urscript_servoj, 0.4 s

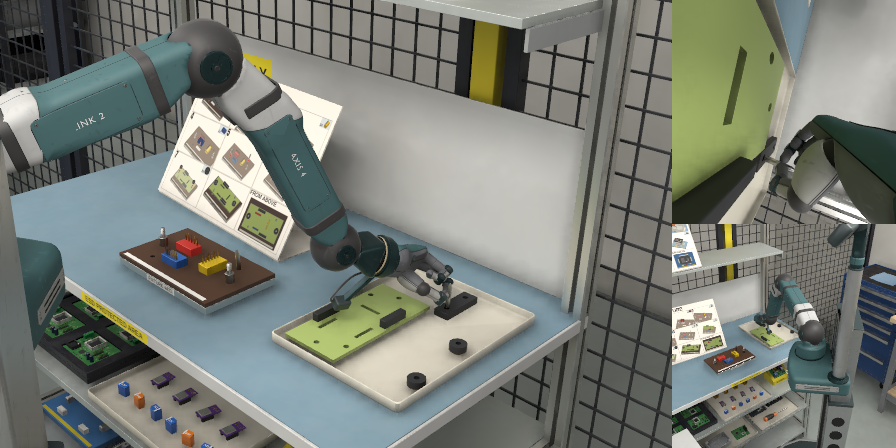R joints 63 64 90 -40 -66, 360 -648 891, -21 -81 -55, 96 -28 5, 0, tips 18 36 106, 19 54 108, 7 44 68. Torso joints 718. Base. Camera -906 -447 1608, 91 -1 -42, 0 -100 1
servoj([1.1022, 1.1227, 1.5640, -0.6945, -1.1594])
rq_move(255)
set_thumb([0.018, 0.036, 0.106])
set_index([0.019, 0.054, 0.108])
set_middle([0.007, 0.044, 0.068])
set_torso([0.718])
set_base([0.000, 0.000, 0.0000])

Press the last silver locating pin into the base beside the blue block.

servoj([1.1024, 1.1281, 1.5602, -0.6959, -1.1594])
set_thumb([0.018, 0.038, 0.105])
set_index([0.020, 0.052, 0.106])
set_base([0.000, 0.000, -0.0003])
